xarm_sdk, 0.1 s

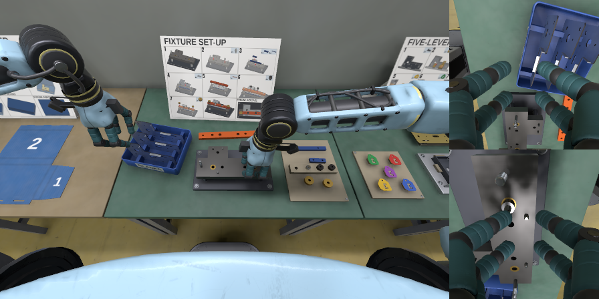R 361 -76 102, 0 12 -99, -100 0 0, 23, tips 19 -19 131, 19 19 131, -19 19 131, -19 -19 131. L 400 271 201, 0 0 -100, 100 0 0, 25, tips 19 21 131, 19 -21 131, -19 -21 131, -19 20 131. Base. Head 0 58. Camera 122 1 587, 53 0 -85, 0 -100 0
right.set_servo_cartesian([360.9, -76.4, 102.4, -179.7, 6.6, -90.0])
right.set_gripper_position(173)
right.move_thumb(18.6, -19.5, 131.3)
right.move_index(18.6, 19.4, 131.2)
right.move_middle(-18.6, 18.6, 130.9)
right.move_ring(-18.6, -18.6, 130.9)
left.set_servo_cartesian([400.4, 270.9, 201.0, 180.0, 0.3, 90.0])
left.set_gripper_position(191)
left.move_thumb(18.6, 20.6, 131.2)
left.move_index(18.6, -20.7, 131.0)
left.move_middle(-18.6, -20.7, 131.0)
left.move_ring(-18.6, 20.2, 131.1)
base.move(0.0, 0.0, 0.0)
head.move(0.1, 58.2)

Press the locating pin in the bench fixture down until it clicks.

right.set_servo_cartesian([360.6, -76.3, 91.0, -179.9, 6.7, -90.0])
right.move_thumb(18.6, -19.6, 131.4)
right.move_index(18.6, 19.7, 131.2)
right.move_middle(-18.6, 19.0, 131.0)
right.move_ring(-18.6, -19.0, 131.0)
left.set_servo_cartesian([400.6, 270.8, 200.9, 180.0, 0.2, 90.0])
left.set_gripper_position(189)
left.move_thumb(18.6, 20.8, 131.3)
left.move_index(18.6, -20.7, 131.3)
left.move_middle(-18.6, -20.7, 131.3)
left.move_ring(-18.6, 20.8, 131.3)
base.move(-0.1, -0.1, 0.0)
